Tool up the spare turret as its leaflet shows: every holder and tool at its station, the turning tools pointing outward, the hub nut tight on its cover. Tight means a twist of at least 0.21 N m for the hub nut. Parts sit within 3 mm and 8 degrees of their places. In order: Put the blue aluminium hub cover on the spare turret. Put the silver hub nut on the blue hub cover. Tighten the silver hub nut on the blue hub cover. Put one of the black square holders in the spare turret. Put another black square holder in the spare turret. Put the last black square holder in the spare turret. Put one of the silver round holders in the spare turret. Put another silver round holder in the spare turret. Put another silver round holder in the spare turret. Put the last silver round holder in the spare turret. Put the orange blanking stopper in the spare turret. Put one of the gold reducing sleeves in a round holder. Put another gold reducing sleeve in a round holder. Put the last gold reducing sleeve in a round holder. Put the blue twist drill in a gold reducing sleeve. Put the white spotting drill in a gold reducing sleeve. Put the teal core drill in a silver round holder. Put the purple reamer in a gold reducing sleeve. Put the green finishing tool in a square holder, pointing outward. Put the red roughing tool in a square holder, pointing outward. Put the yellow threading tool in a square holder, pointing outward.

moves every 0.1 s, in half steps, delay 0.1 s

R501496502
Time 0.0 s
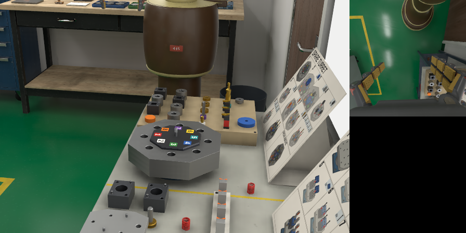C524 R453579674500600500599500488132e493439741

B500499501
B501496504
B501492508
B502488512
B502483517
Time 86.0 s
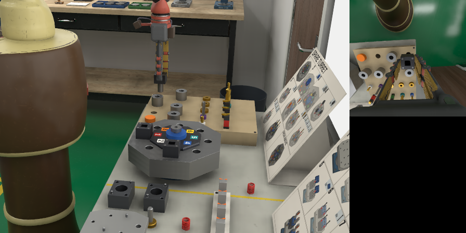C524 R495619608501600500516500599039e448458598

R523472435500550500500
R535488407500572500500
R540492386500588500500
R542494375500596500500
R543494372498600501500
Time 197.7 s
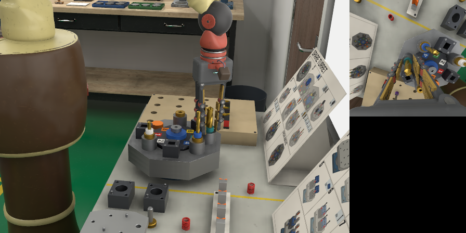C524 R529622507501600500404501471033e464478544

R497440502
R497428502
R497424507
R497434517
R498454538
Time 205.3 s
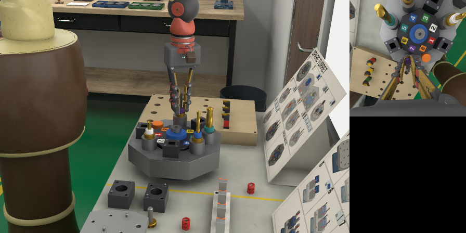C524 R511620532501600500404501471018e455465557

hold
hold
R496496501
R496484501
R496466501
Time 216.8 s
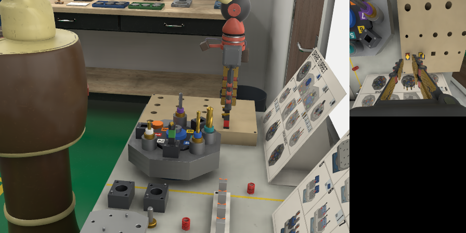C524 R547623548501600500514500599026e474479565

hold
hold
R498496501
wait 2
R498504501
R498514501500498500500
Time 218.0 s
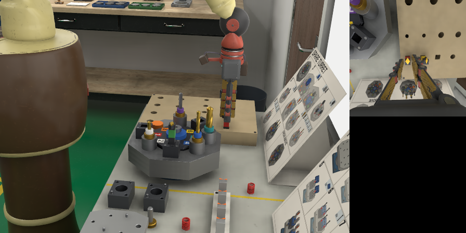C524 R547633548501600500512500599026e477485564

R497516502499500498481
R497506502
R496502501
R498498501500500500500
R498498501
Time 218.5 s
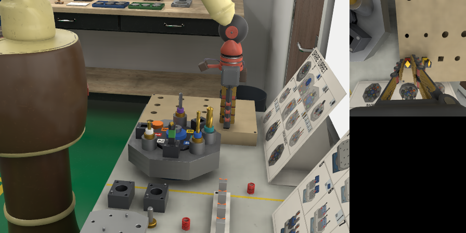C524 R547637548501600500512500599018e479489564

hold
hold
hold
hold
R497486502
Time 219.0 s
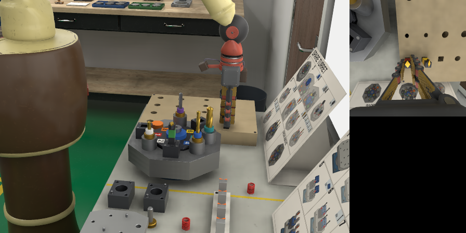C524 R547637548501600500512500599015e479489564

R497470502
R498448501
R496428501
R492410499
R485402493
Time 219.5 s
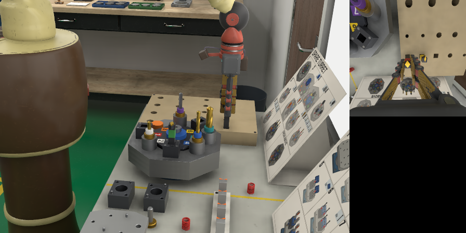C524 R547626548501600500512500599015e476483565

R466398482
R444396469
R417400455
R401408445
R391422442
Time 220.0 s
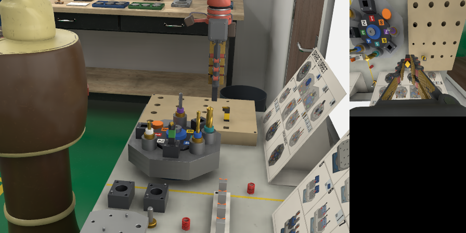C524 R533601540502600500512500599015e459463564

R391436439500502503500
R391460439
R391482439
R391506439
R395526441
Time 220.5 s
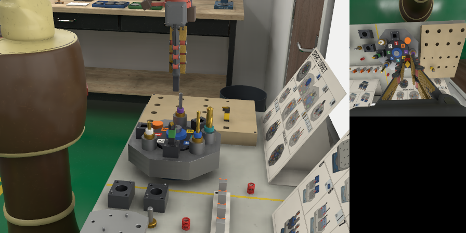C524 R502591522502600500513499599015e435449559

R411544453
R430554463
R456560479
R476558490
R489544498
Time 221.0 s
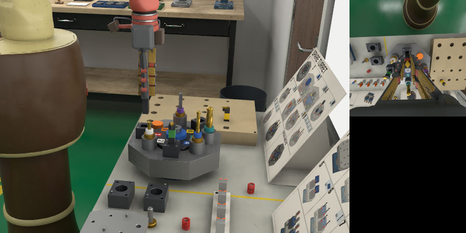C524 R487604513501600500513500599015e433452553

R496528501500502500500
hold
R496500501
hold
hold
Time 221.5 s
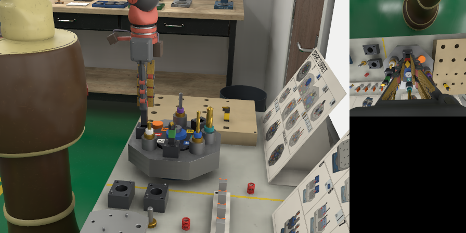C524 R486610513501600500514500599015e436455550

hold
hold
R500496500
hold
hold
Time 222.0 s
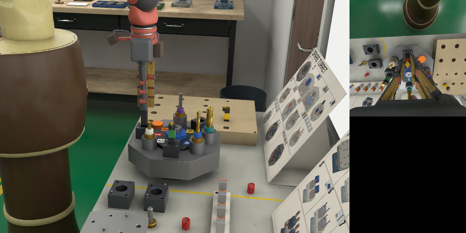C524 R486610513501600500514500599015e437456550

hold
R497498502
R497502502
R497508502
R497512502
R497508502
R498504501
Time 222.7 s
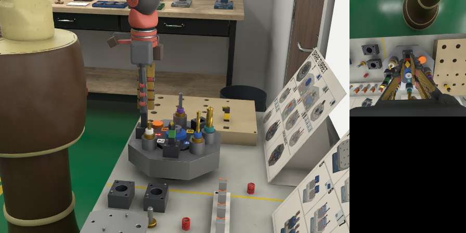C524 R486612513501600500514500599015e438457549

hold
R497496502499498498500
hold
hold
hold
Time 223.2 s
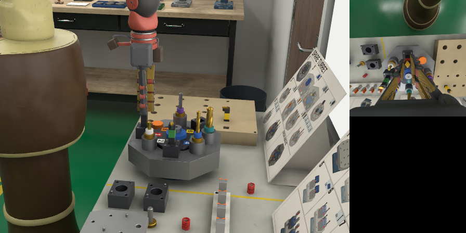C524 R486613513501600500513500599015e438457549

hold
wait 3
R496508501
R496520501
R497522502
R498516501500500500510
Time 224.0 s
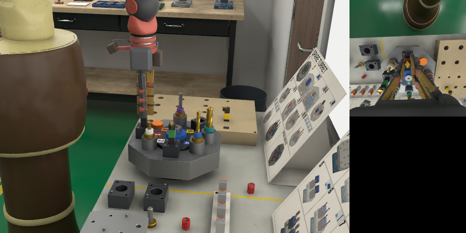C524 R486616513501600500513500599015e439459548

R497508502500500500508
hold
hold
hold
hold
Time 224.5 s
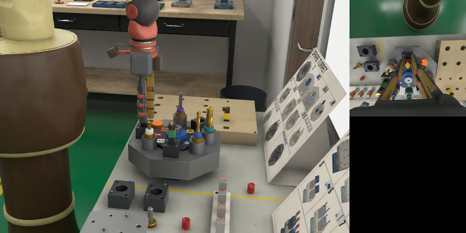C524 R486619513501600500513500599023e441461547

R498492501
R498480501
R498464501
R502442506
R509428513
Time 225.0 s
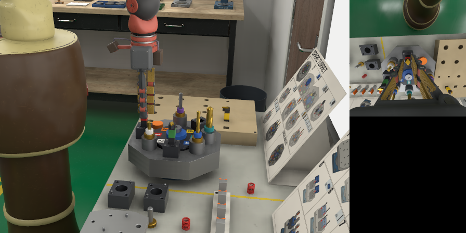C524 R486614513501600500513500599023e439458548

R528424527
R553430544500500500503
R579452564
R598474578
R606492585
